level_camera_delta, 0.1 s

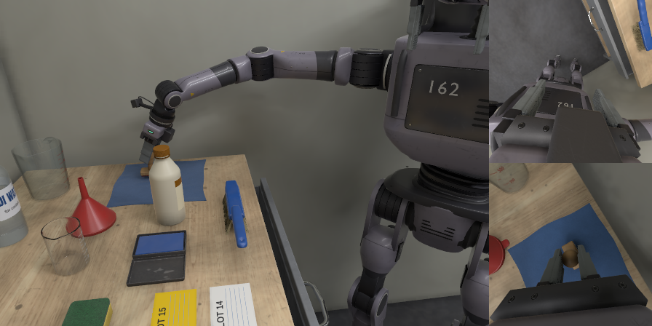R -300 422 941, -44 89 10, 23 1 97, 29. L 346 89 638, 0 100 0, -79 0 62, 94. Camera 1395, -1 44 90, 100 3 0

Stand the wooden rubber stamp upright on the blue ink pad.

R509458492500500500471 L501500500
